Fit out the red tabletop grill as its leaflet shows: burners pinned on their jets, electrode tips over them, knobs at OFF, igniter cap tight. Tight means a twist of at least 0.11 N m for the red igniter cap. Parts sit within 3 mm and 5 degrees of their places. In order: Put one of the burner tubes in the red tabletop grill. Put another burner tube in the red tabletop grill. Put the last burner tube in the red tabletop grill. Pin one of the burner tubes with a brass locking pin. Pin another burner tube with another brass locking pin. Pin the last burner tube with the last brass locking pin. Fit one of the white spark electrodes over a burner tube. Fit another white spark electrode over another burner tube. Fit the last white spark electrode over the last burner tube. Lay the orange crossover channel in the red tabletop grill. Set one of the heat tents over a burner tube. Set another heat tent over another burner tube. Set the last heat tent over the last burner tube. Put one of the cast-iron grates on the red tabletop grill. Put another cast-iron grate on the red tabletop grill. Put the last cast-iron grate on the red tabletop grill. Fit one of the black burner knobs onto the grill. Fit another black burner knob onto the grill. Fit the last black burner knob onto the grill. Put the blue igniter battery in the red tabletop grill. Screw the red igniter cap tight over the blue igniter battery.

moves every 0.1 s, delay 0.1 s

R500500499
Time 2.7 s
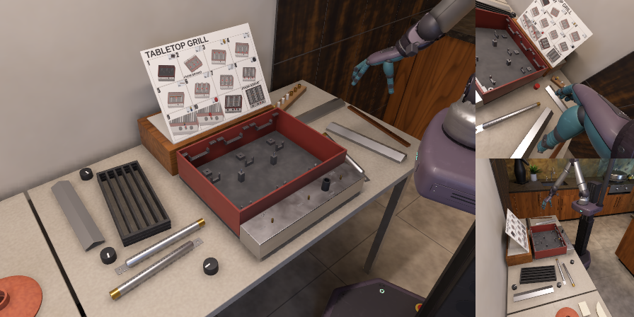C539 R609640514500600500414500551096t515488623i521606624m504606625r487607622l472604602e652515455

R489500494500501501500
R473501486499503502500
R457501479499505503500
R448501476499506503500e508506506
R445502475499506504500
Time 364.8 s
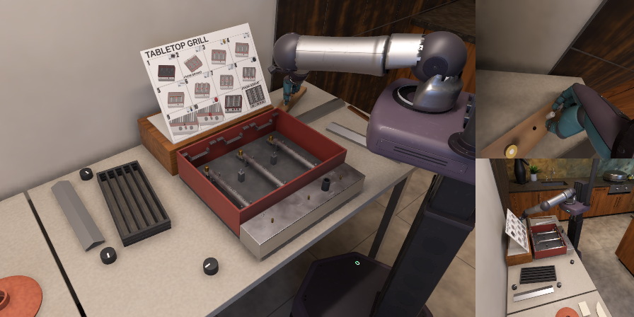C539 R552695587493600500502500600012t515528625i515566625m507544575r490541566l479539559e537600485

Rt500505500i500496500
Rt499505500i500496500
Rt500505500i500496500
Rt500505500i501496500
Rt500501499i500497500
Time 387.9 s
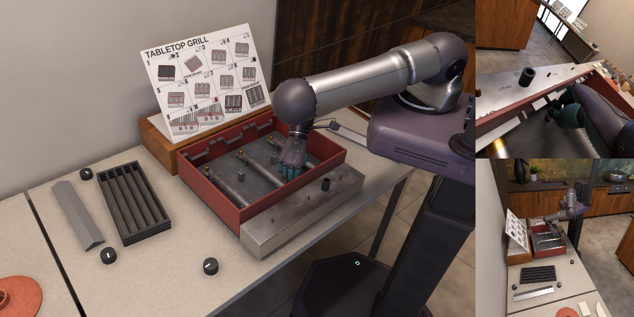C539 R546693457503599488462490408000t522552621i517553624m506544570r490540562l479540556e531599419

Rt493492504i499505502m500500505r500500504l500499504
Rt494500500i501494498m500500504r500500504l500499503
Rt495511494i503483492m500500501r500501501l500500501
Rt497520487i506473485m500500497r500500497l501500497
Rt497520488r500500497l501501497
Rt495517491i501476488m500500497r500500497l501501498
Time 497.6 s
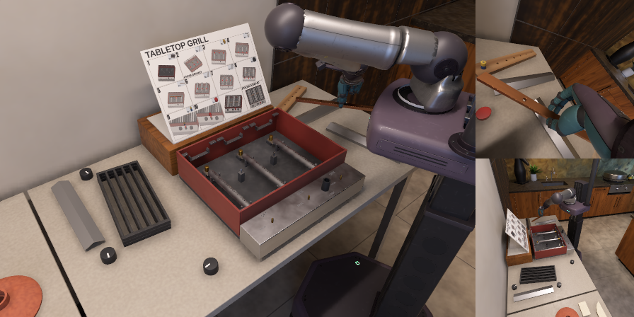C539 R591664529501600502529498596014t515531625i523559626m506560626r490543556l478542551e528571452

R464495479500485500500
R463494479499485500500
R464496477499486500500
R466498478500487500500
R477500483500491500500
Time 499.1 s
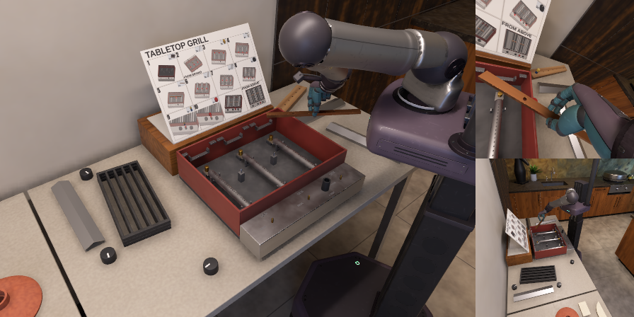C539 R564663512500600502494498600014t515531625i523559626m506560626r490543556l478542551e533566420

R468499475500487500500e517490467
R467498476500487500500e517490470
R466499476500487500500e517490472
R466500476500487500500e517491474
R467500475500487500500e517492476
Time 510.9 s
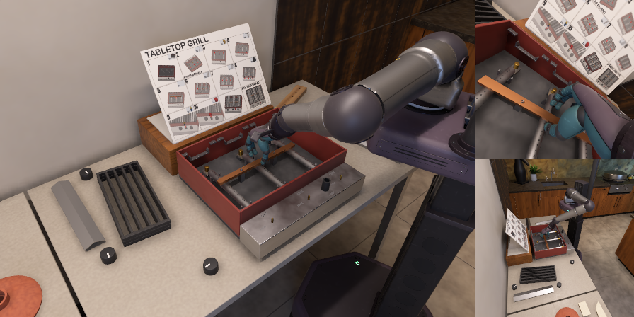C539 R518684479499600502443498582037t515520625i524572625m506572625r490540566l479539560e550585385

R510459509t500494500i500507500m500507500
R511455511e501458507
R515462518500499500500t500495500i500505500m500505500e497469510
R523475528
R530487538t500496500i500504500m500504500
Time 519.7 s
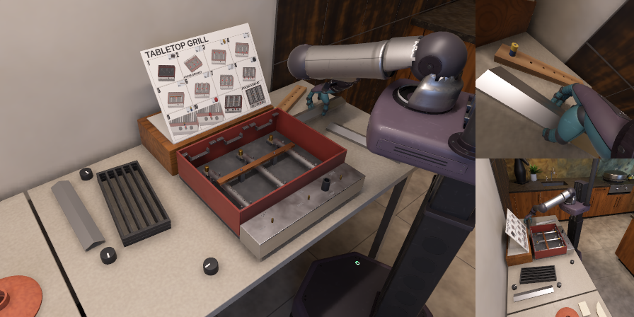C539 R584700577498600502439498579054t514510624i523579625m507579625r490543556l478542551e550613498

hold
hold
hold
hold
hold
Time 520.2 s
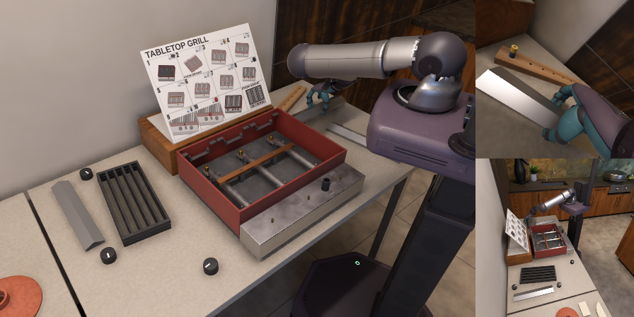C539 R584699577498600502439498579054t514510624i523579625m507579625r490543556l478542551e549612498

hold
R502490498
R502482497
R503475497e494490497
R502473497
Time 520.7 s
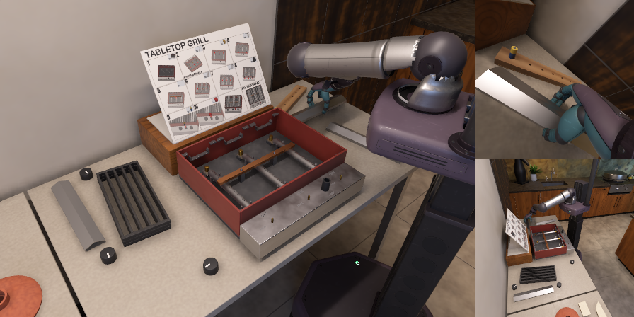C539 R584697576498600502439498579054t514510624i523579625m507579625r490543556l478542551e549611498

R502473498
R503472497
R503469490500503500500
R503465482500507500500
R502463475500509500500e479477478
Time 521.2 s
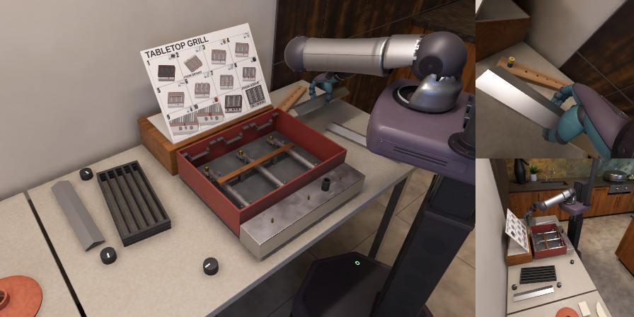C539 R585687575498600502439498580054t514510624i523579625m507579625r490543556l478542551e546606497

R501462472500510500500
R502462471500510500500
R502464471499511500500
R501472470499512500500
R499481469499514500500
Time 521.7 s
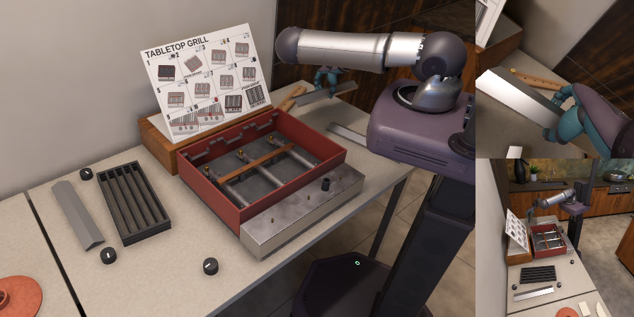C539 R586672565499600502451497587054t514510624i523579625m507579625r490543556l478542551e538596488

R497489468500515500500e483487463
R496492467500515500500
R495492467500515500500
R494492467500515500500
R495493466499516500500
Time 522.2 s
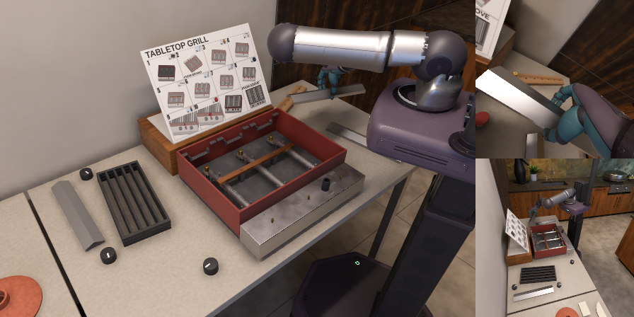C539 R584666551499600502471497596054t514510624i523579625m507579625r490543556l478542551e530587471

R495493466499516500500
R497493466500516499500
R496492467500515499500
R497492468500515500500t502513499m499494498
R495493468500515500500
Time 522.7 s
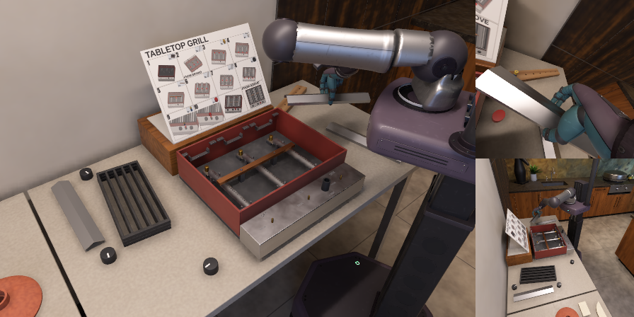C539 R582664539500600503491497600054t514510624i523579625m507579625r490543556l478542551e527580457

R489494468500516500500
R481496468499516500500
R475497467499517500500
R472499467500517500500
R471499467500517500500
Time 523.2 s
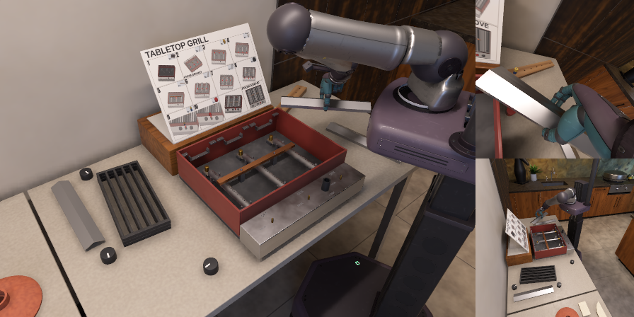C539 R575662525500600502516498599054t516510624i523579625m506578625r490543556l478542551e530561436

R473499470500516500500t500513499i500494500
R481499478
R490498489500506499500
R497499496
R500499499499501500500
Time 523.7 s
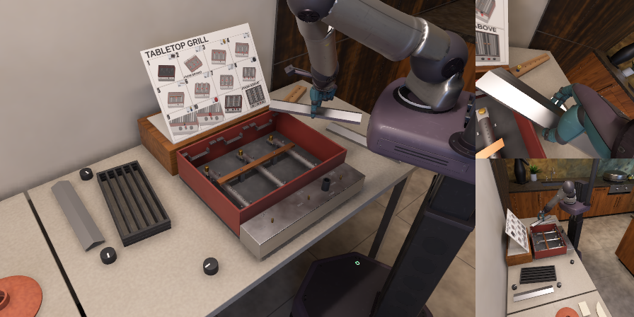C539 R566663515500600503532497595054t515510624i524579626m506578625r490543556l478542551e536547432

hold
Rt499513499i500494499m500494499
hold
R497499495500503500500
R488499484500508500500
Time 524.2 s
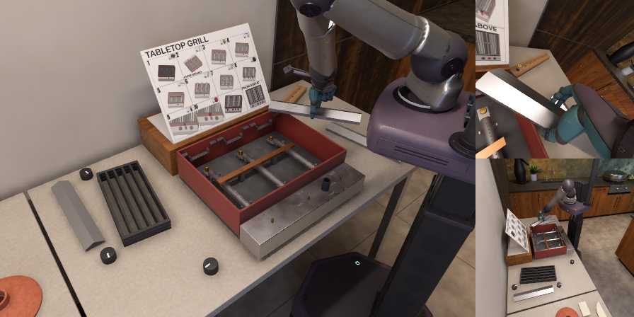C539 R566663515501600502533498595054t514510624i524578625m506579625r490543556l478542551e537545433

R479498475500513500500
R473498469500515500500e524462516
R472497468500517500500e523466521
R472497468500517500500e520472526
R472498469500516500500e515480525
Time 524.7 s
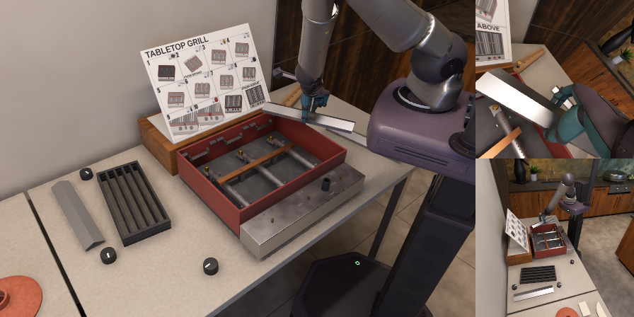C539 R558663506501600502547498588054t514510624i524578625m506579625r490543556l478542551e543534437

R471499471499513500500e510487524
R470500473499511500500e506493520
R469500475499509501500e503496520
R469500476499508501500t502513499e501500518
R470500476499508501500e499502520
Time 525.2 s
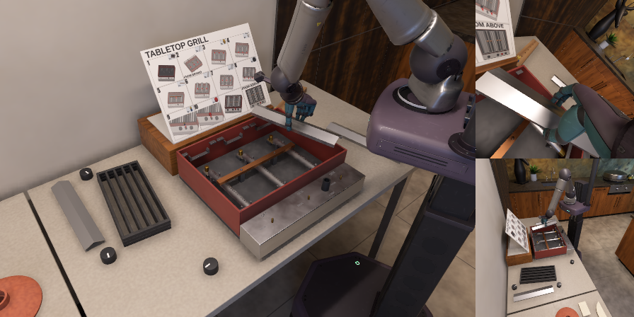C539 R544663493501600502564498577054t514510624i524578625m506579625r490543556l478542551e548529447

R470500476498508500500e497505518
R470500476498509500500e496507519
R469500477499509500500e495509517
R468499477499509501500e494510518
R468499477499508501500e493512516
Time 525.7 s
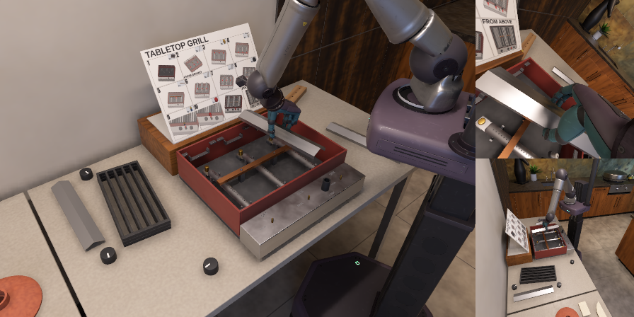C539 R532663484502600501573498569054t515510624i524579625m506579625r490543556l478542551e546531454

R469499476499508501500e492513517
R475502480499507501500e492515515
R485508487
R494512494
R499512499
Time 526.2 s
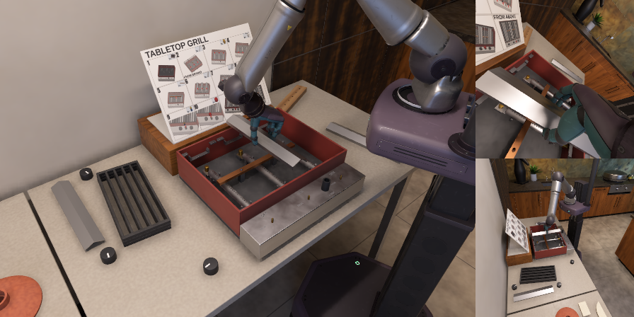C539 R521665476501600500579500562054t515510624i524579625m506579625r490543556l478542551e543537459

R501509500
R501505500
R502502500
hold
hold
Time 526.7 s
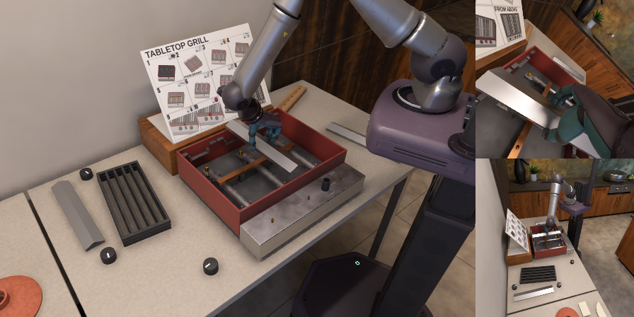C539 R520668476501600499579500561054t515510624i524579625m506579625r490543556l478542551e542539459

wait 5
R502499501
hold
hold
R502501501
R502504502
R502507501
R502508501
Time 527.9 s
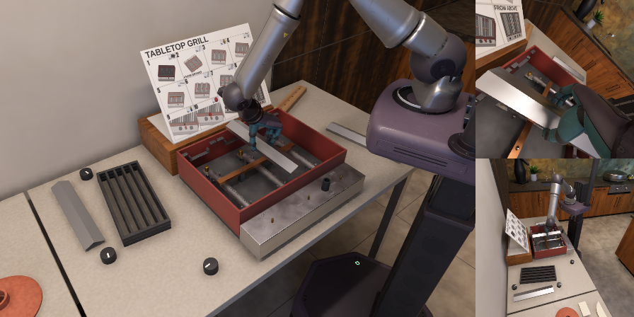C539 R521669476501600499579500561054t515510624i524579625m506579625r490543556l478542551e541539459

R502509500
R501509500
R501509501
R501507501
hold
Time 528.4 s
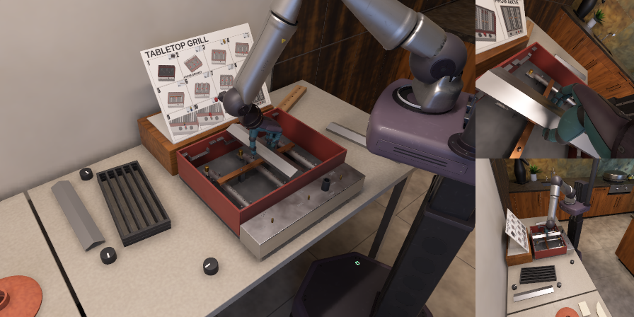C539 R521673476501600499579500561054t515510624i524579625m506579625r490543556l478542551e539542459

R502502500
hold
hold
hold
R501502500
R501505500
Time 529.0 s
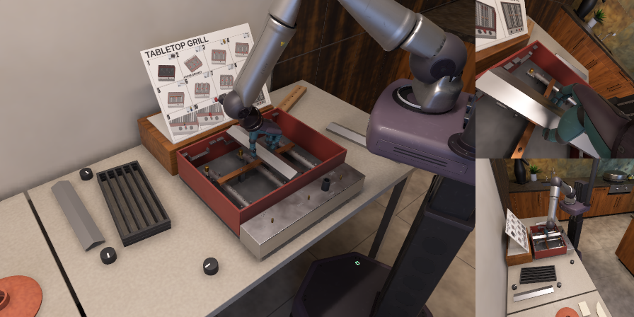C539 R521675476501600499579500561054t515510624i524579625m506579625r490543556l478542551e539543459

R500508500
R501509500
R501510500t500513499m500494499
R502510500
R501509500
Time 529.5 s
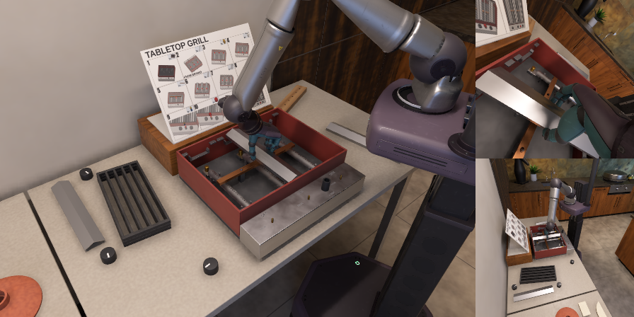C539 R521679476501600499579500562054t515510624i524579625m506579625r490543556l478542551e537547460

R501509501
R501508501
R501506501
R501504500
hold
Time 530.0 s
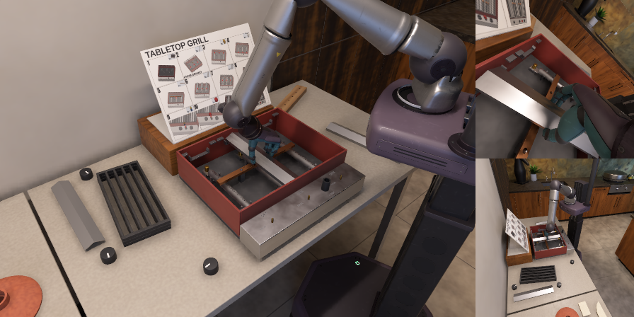C539 R521682476501600499579500561054t514510624i524579625m506579625r490543556l478542551e536550460

hold
hold
hold
R502500500
hold
R502501500
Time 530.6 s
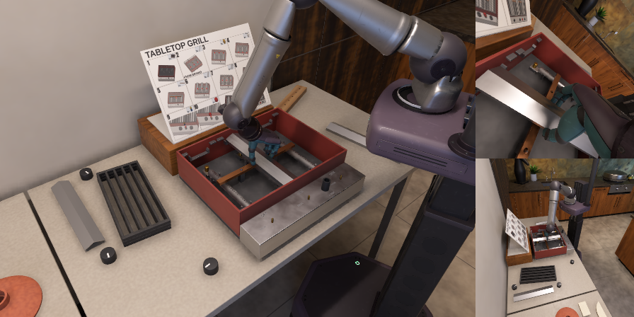C539 R521683476500600499579500561054t514510624i524579625m506579625r490543556l478542551e535550460

R502501501
R501501501
R501502501
hold
R501502500
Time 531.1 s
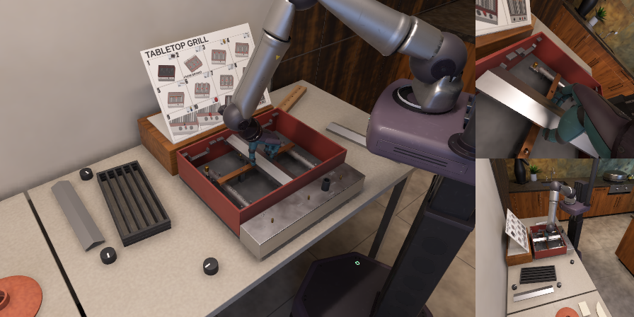C539 R521684476501600500579500561054t514510624i524578625m506578625r490543556l478542551e535551460

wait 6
R501500500
hold
hold
hold
R501501500t501506500i499497500m500497500
Rt499500500i500499500m500499500
Rt500498500i500502500m500502500
Rt500496500i500504500m500504500
Rt500491500i500512500m500512500r500499502l500499501
Rt501492500i500511500m500511500r501496503l501497503
Rt501497500m500508500r500499505l501498505
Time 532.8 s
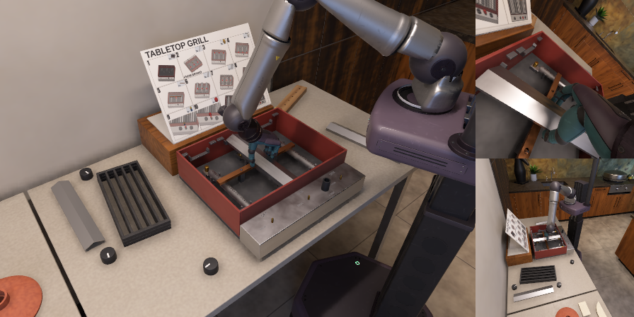C539 R521684476501600499579500561063t514506624i524584625m506584626r490543556l478541551e535552460

R502499501i500502500m500502500r500499504
Rr500502505l500500503
Rr500499505l500501503
Rl500500503
Rr500499503l500500502
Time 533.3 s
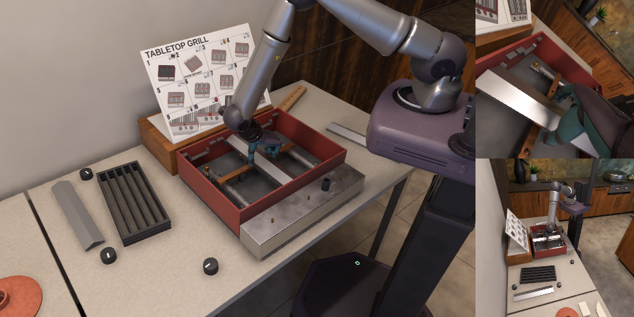C539 R521684476500600499579500561074t515502624i524591625m506591626r490541564l479540557e535551460

hold
Rl500500501
R501498500
R501491500e502494496
R501482499
R501474500
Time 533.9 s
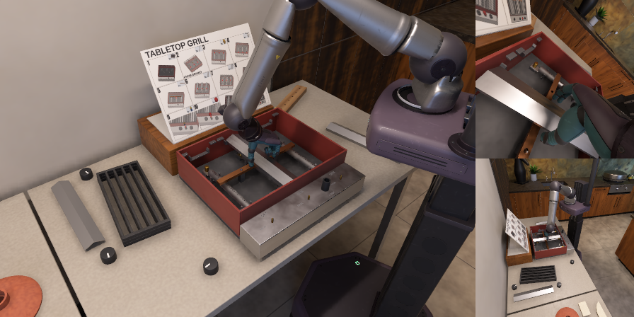C539 R521682476500600499579500562074t515502624i524591625m506591626r490540566l478539559e535550459

R501472500
R501475500
R501480500
R501487500
R501491500
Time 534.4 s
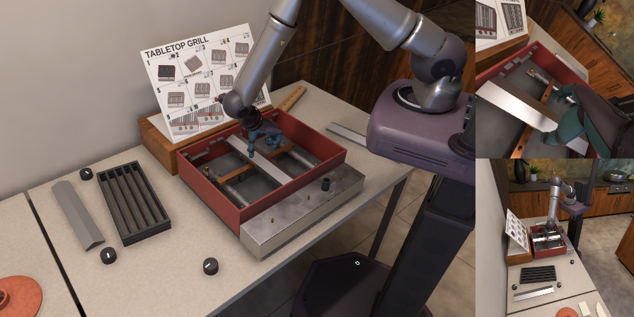C539 R521673476500600499579500561074t515502624i524591625m506591626r490540566l478539559e539543459

hold
hold
hold
hold
R509485504
R518472509
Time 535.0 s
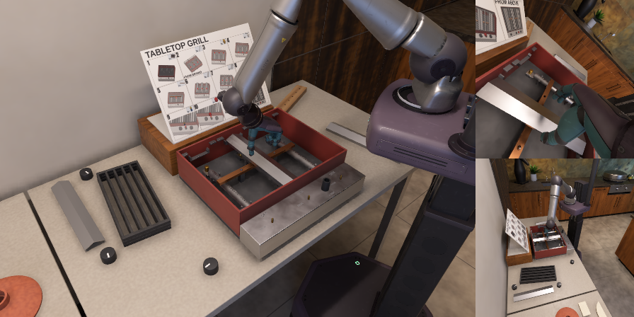C539 R521672475501600499579500561074t515502624i524591625m506591626r490540566l478539559e540542459

R530471518500499500500
R539481527500498500500e520475508
R545493533e516482509
R547498535500497500500
R549499536
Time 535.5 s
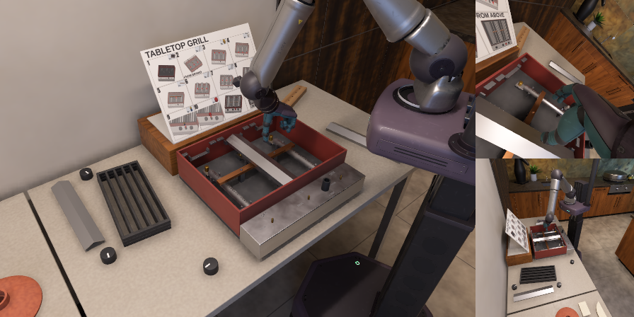C539 R535664486500600499578500563074t515502624i524591626m506591626r490540566l478539559e548531463

R550499536500497500500
R549500535501497500500
R548500534501497500500
R548500534501497500500e508495509
R549499535e508496510
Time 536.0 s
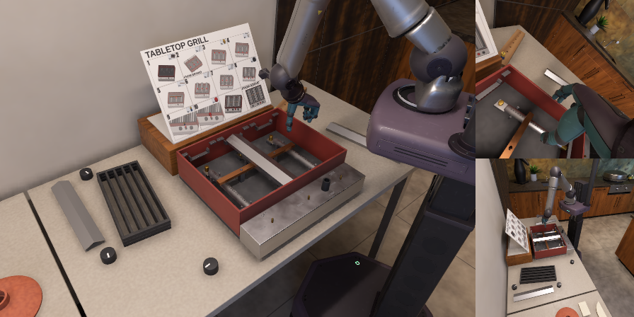C539 R552664498500600500575500566074t515502624i524591626m506591626r490540566l478539559e552528467

R549500535500497500500e506498511
R549500535500497500500e505500512
R549504529
R550508522500498500500
R550511516501498500500
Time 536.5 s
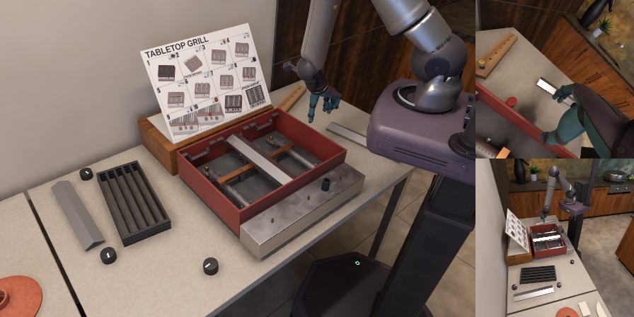C539 R574666512500600500572500569074t515502624i524591626m506591626r490540566l478539559e554528472

R549512513501498500500
R545511510501498500500
R542509508500498500500e477529499
R540508508e499516526
R543509509e523506557
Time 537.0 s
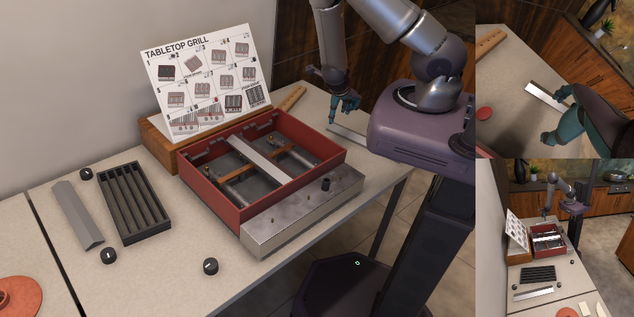C539 R590670517500600500570500571074t515502624i524591626m506591626r490540566l478539559e546537470

R546511512500498500500
R548512513
R545514513500497501500
R537519512
R529524511
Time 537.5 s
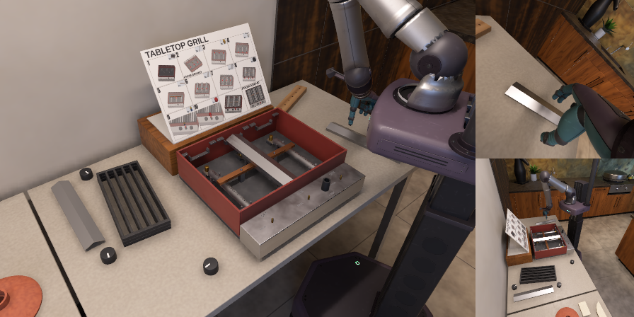C539 R609675522500600500569500573074t515502624i524591626m506591626r490540566l478539559e562541500

R523528509
R521529507
R521529506
R520527506
R517523505
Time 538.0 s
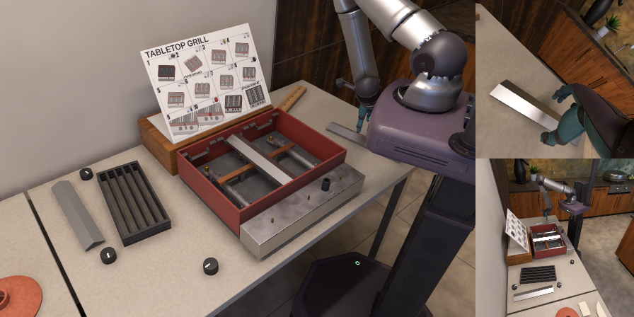C539 R618687525500600500568500573074t515502624i524591626m506591626r490540566l478539559e570554514

R514518504
R509512502
R506507501
hold
hold
